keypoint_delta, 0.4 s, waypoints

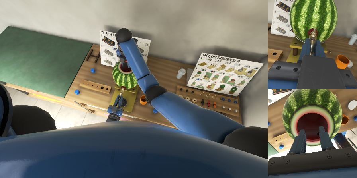R -47 648 463, 0 100 1, 89 0 -46, 36. L -96 789 284, 26 -1 97, 97 0 -26, 15. Base. Camera 962, 0 91 41, 100 0 0

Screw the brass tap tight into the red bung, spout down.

R500500500 L504499515494500501505500498 B500500500
